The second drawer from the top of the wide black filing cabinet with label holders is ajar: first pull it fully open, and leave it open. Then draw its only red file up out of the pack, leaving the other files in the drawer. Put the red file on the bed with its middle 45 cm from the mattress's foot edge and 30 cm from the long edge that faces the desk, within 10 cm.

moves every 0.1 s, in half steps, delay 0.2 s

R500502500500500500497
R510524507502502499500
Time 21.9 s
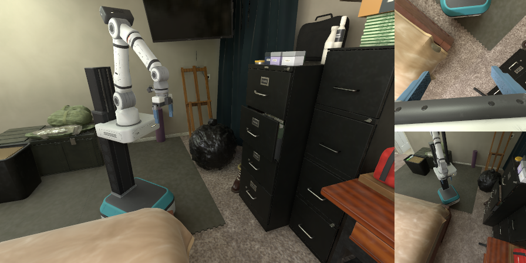C523 R452583485500600500548500588110e395470532

R530532517507504496491
R556542531512504493500
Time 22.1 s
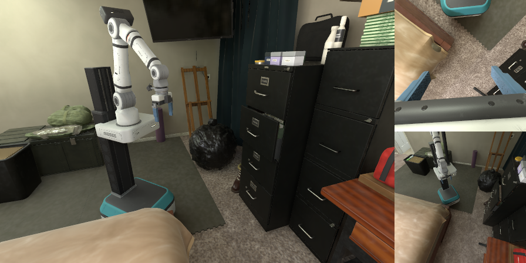C523 R452581485500600500548500588110e394470533

R580552542515506490495
R596558551518508489500
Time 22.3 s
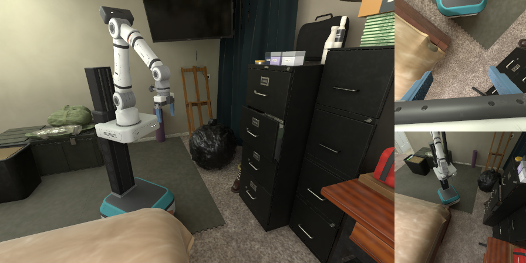C523 R456583487502600503549496587101e396470532

R599560554520510487494
R599560554520510487500
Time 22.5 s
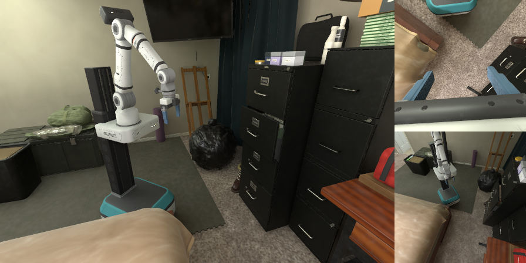C523 R465586491505599509551490586096e401472529

R599560554521510485494
R601560554523510486500
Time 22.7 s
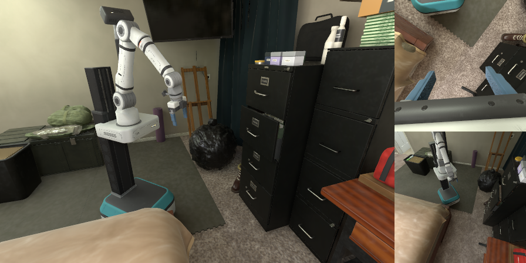C523 R475591497510598515553482583090e408474526

R601560554523510486495
R601560552520510487500
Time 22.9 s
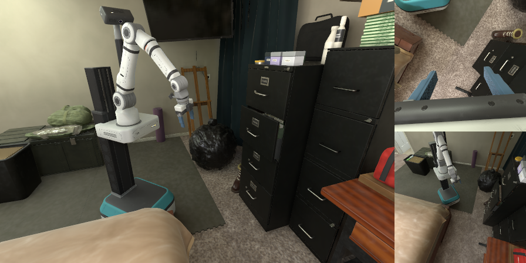C523 R485595503514596522555474579084e415477524

R599558554520510487494
R599558554521510485500
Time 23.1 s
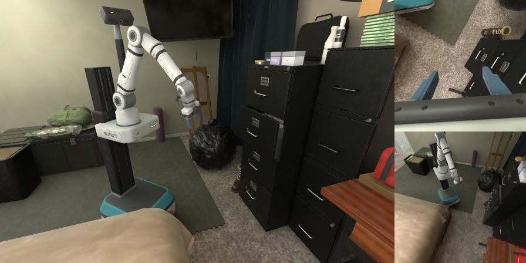C523 R495599508519594529556465575079e423481522

R599558554521510485494
R599556554521510485500
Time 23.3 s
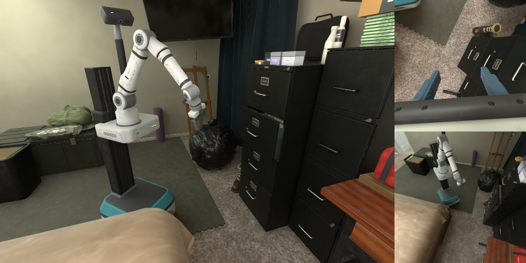C523 R503603512522592533557460572073e430485521

R601554554521510485494
R600556552521512485500
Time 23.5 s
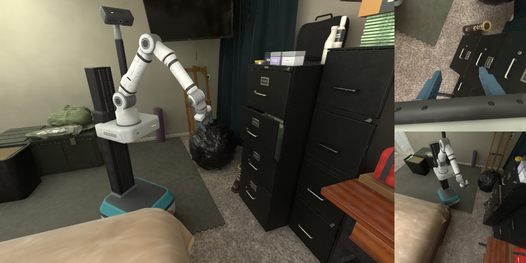C523 R515608519529587540558451565067e437490520

R600556552521512485495
R598556551521510485500
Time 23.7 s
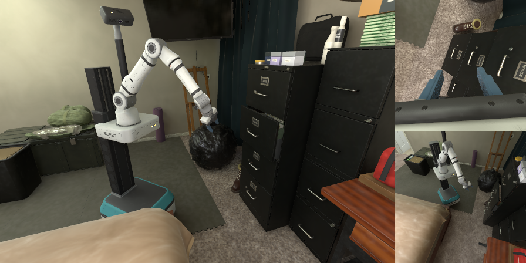C523 R523611523533583544557445561061e444496520

R598556551521510485494
R600556552520510487500
